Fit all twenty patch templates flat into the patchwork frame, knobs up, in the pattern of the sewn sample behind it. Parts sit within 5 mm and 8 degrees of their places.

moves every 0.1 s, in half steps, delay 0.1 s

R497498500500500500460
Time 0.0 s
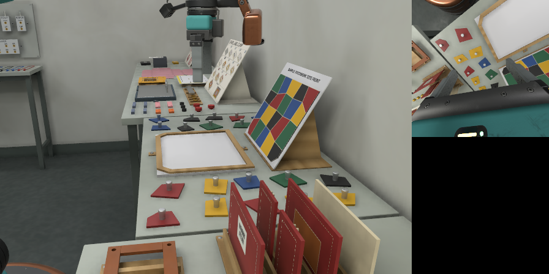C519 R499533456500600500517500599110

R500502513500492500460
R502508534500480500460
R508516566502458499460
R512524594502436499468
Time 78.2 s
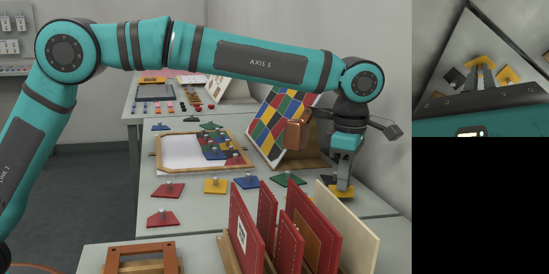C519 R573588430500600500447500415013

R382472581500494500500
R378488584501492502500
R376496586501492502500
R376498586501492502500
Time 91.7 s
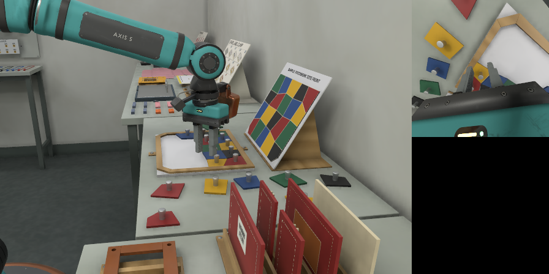C519 R500584470500600501419500559032

R525498379497436500500
R518498405497450500500
R512498441500470500500
hold
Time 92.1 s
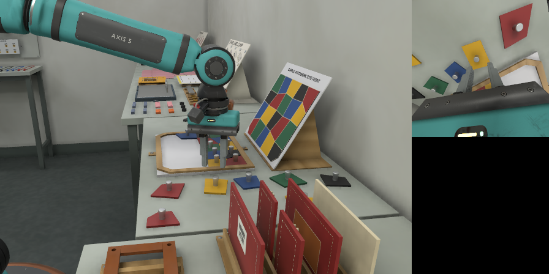C519 R505584448500600500402500521032

hold
R499498498497498500500
hold
hold
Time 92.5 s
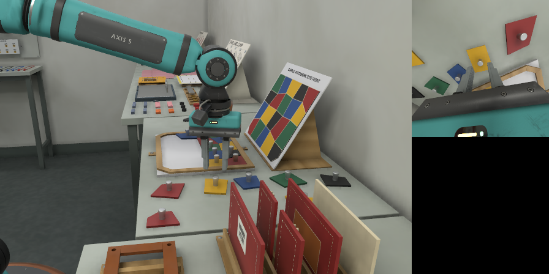C519 R505584446500600500401500517032

hold
R500528500
R500554500
R500562500
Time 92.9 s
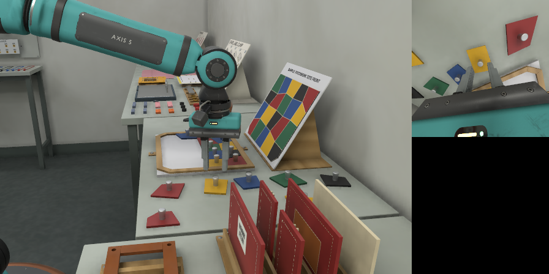C519 R505586446500600500401500517032

R497546500
R497522500
hold
hold
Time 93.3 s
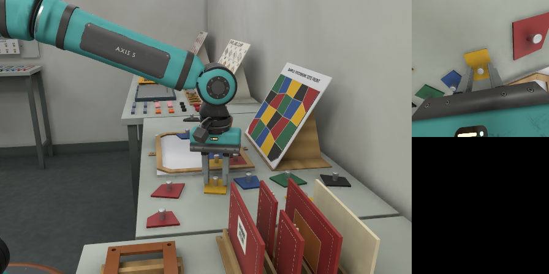C519 R506594446500600500401500517032

R499498498502500499468
hold
hold
R497498500500500500500
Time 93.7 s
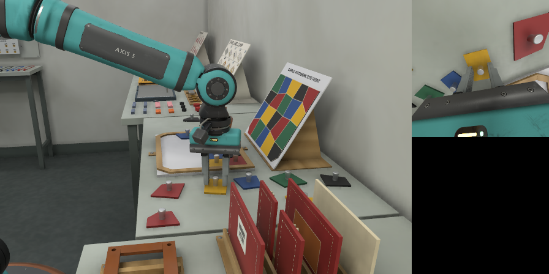C519 R506594446500600500401500517032

hold
hold
hold
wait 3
R498472504500502500500
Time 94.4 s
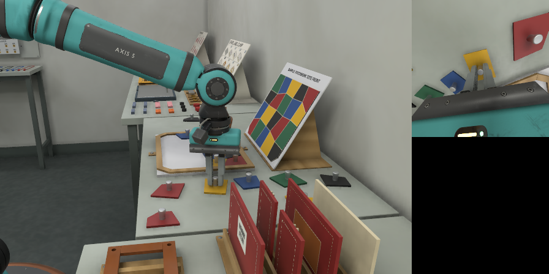C519 R505594446500600500401500517013

R496446514500508500500
R489432534500532500500
R483438558500562500500
R480458576501586502500
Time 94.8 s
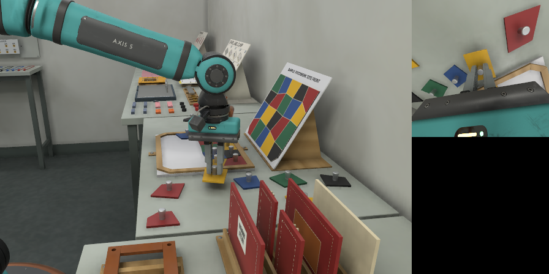C519 R505586449500600500404500526013

R477474586501598502500
R475486590500604500500
R475492590502606499500
R475496590502606499500
